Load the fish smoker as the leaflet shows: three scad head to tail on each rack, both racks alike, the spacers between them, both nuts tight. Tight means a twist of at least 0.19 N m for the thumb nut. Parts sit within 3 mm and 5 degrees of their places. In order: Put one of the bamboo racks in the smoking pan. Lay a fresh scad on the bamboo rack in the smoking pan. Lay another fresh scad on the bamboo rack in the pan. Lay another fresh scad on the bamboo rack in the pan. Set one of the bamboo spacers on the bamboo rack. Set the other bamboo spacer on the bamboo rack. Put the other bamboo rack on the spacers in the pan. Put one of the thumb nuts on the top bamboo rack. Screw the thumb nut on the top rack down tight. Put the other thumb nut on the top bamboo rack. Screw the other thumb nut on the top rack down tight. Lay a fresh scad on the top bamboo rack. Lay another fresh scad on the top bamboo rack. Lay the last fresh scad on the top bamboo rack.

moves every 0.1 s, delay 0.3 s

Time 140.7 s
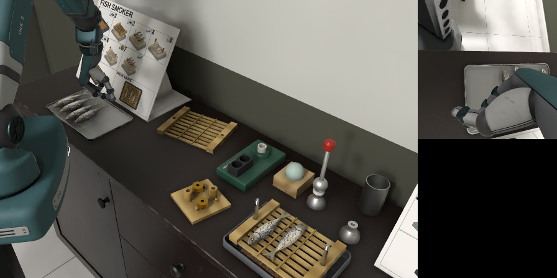C537 R424657515560580506421560491002t550527620i520547620m505540564e410540452

R477509511501480500500
R478510510500485500500
R478512511500489500500
R479514511500492500500
R481513511500493500500
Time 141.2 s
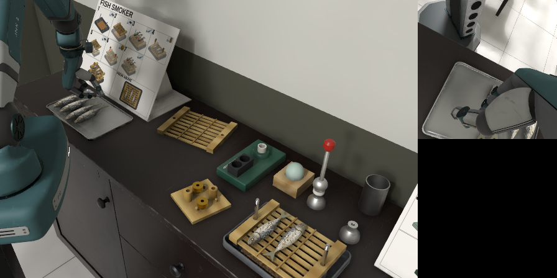C537 R410662523551580532432560458002t550527620i520547620m505540564e403544456

R482513511500493500500
R482513510501493500500
R481512510501493500500
R482511510500493500500
R484510509500494500500
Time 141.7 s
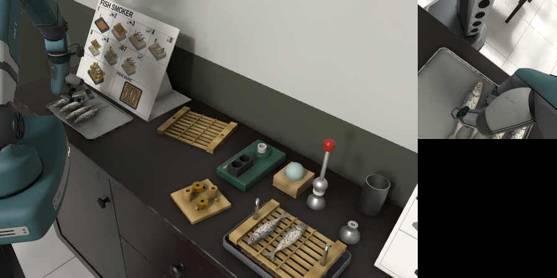C537 R399669529546580539439560448002t550527620i520547620m505540564e397552462

R491506506
hold
R500499499
hold
R500500500
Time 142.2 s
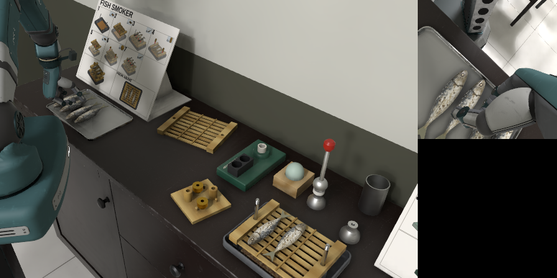C537 R391674534542580543445560442002t550527620i520547620m505540564e394557464

hold
Rt505511499
hold
Rt505509498
Rt504504498
hold
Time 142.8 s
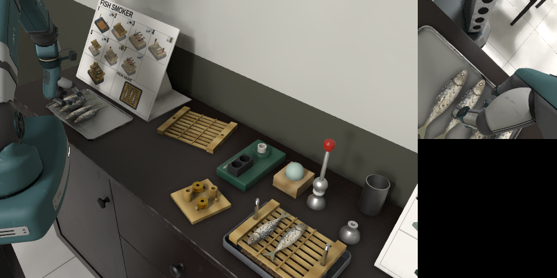C537 R391674534542580543445560442000t553531620i520547620m505540564e394557464

hold
hold
hold
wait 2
R498503499t500501499
R496506498
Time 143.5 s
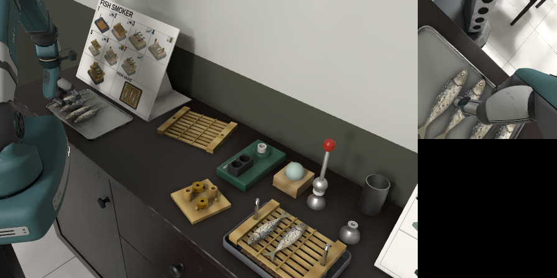C537 R391674534542580543445560442000t558537618i520547620m505540564e394557464

R495507497t500501499
R495507497t500502499
R496507498
R497508499
R499509499
R500509499t500501500
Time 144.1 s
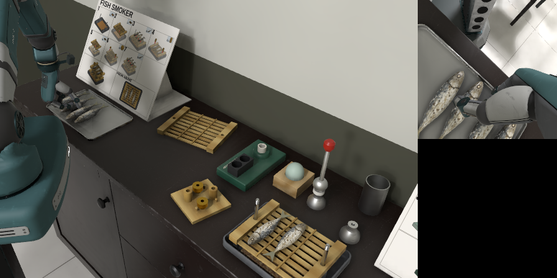C537 R389677533542580543445560442000t558539617i520547620m505540564e392559465

R500508499
R500507500
R500505500t500499500
R500502500
Rt500499500
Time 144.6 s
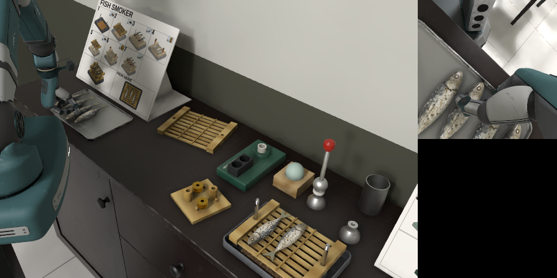C537 R388682532542580543445560442000t559540616i520547620m505540564e392562467

Rt500501500
Rt491503502
hold
Rt491501503
Rt491501502
R500500500t491501502
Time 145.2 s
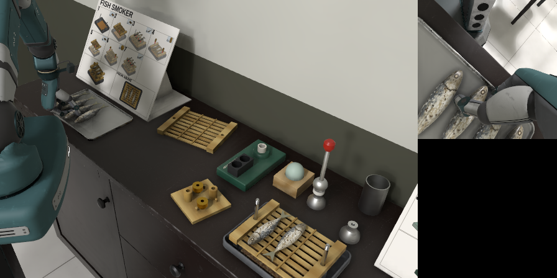C537 R388683532542580543445560442000t556540617i520546620m505540564e392562467

Rt491501502
Rt491503502
Rt491507501
Rt491511500
hold
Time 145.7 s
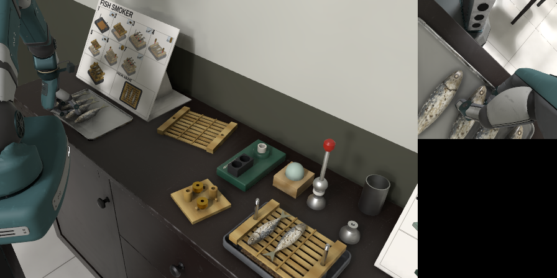C537 R388683532542580543445560442000t553537619i520547620m505540564e392562467

hold
hold
R500498500
R500494500500501500500
R501492500500502500500
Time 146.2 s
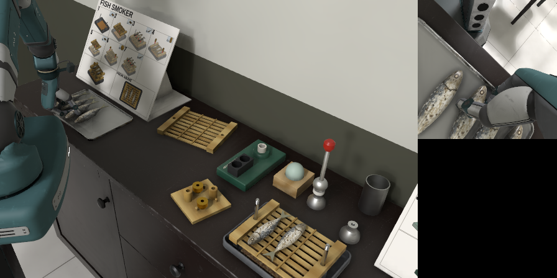C537 R388683532542580543445560442000t553540619i520548621m505540564e392562467

R501490500
R501490500500501500500
R500492500500502500500
R500496500
hold
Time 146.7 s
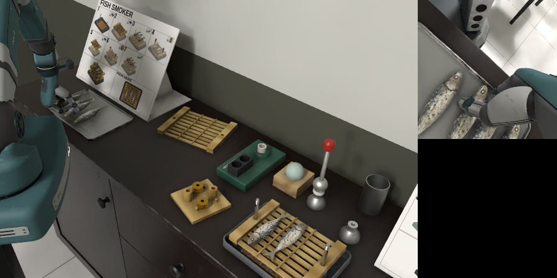C537 R388679533543580543444560443000t553542619i520550622m505540564e392559465

hold
R506493502500507500500
R512486504500514500500
R515483505500517500500
R516483504500518500500
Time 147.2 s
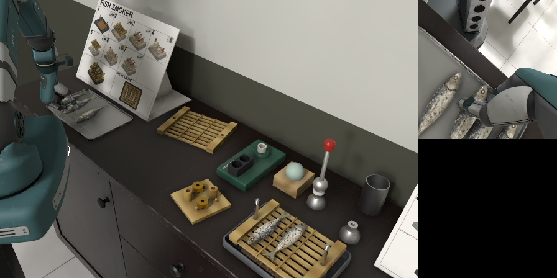C537 R389677533544580541442560445000t552542619i520550622m505540564e393558465

R518487501500519500500
R520491499500520500500
R523493496500521500500
R524495494500522500500
R525496493500522500500
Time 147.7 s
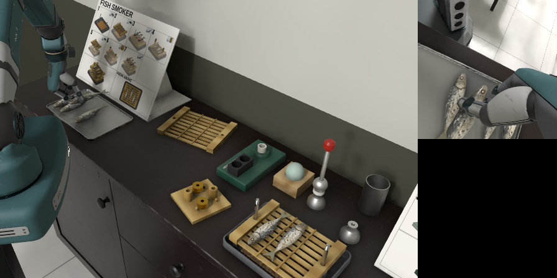C537 R398669534555580524427560468000t552542619i520550622m505540564e398556464

R526497492500522500500
R526497491500523500500
R527496491500523500500
R528496491500523500500
R529496490500524500500
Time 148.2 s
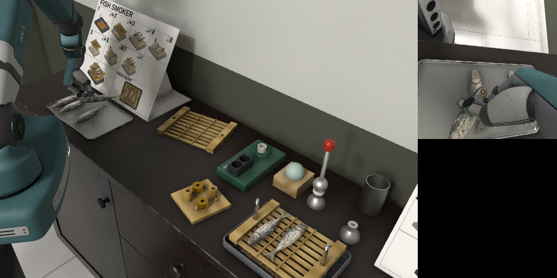C537 R412667529560580499420560501000t552542619i520550622m505540564e406553463

R530496490500524500500
R531495489500525500500
R531495488500525500500
R530495488500525500500
R529496487500526500500
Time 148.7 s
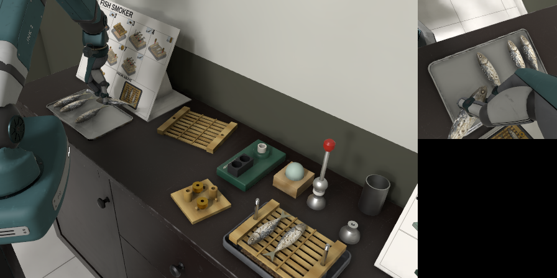C537 R428665523554580473429560536000t552542619i520550622m505540564e415551461

R530497485500526500500
R529497483500526500500
R528497481500527500500
R528497481500527500500
R529497480500527500500
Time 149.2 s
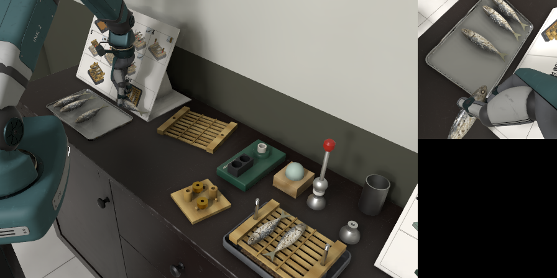C537 R444663515534580450455560566000t552542619i520550622m505540564e425548457

R528496479500527500500
R527496479500527500500
R527496479500528500500
R527497478500528500500
R527496478500528500500
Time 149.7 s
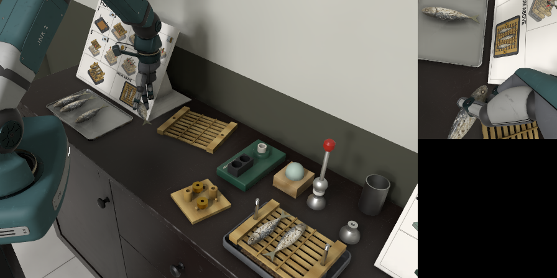C537 R458661504504580440494560580000t552542619i520550622m505540564e434544450

R527495477500528500500
R527496476500528500500
R527497476500528500500
R526496476500529500500
R525496476500529500500
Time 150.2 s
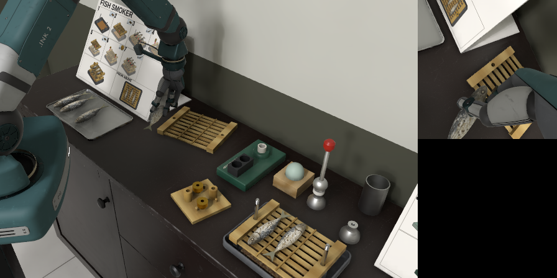C537 R472659492472580446537560571000t552542619i520550622m505540564e442541442

R524496477500529500500
R524495478500528500500
R521496476500528500500
R519497473500529500500
R517496472500529500500
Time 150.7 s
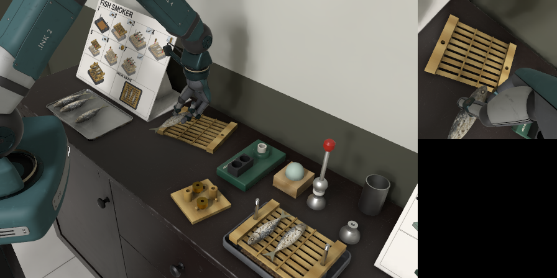C537 R485657480448580469569560540000t552542619i520550622m505540564e448539433

R516495471500529500500
R515496471499529500500
R515495472499528500500
R515496473500528500500
R514497474500528500500
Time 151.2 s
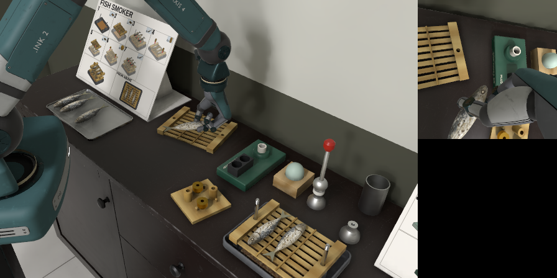C537 R495655466440580502580560497000t552542619i520550622m505540564e451535423

R515496475499529500500
R516497475499529501500
R516497476499528500500
R515497477500527500500
R514497477500527500500
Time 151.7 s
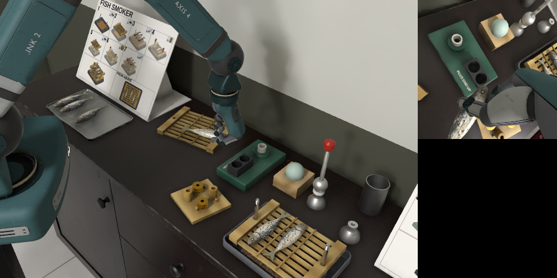C537 R504652453449580533566561455000t552542619i520550622m505540564e453533415

R515497477499528500500
R516497477499528500500
R516497477499527500500
R515498475499526500500
R514499472499525500500
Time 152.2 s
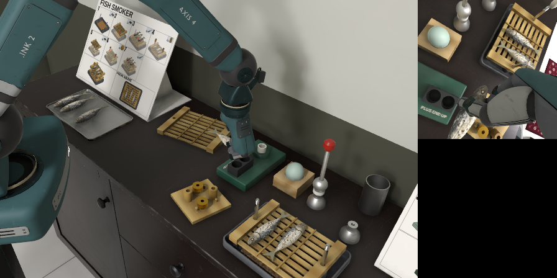C537 R514651441473580554533560427000t552542619i520550622m505540564e454532409

R513500471499524500500
R512500471499523500500
R513500472499522500500
R513500474499521500500
R513500475499521500500
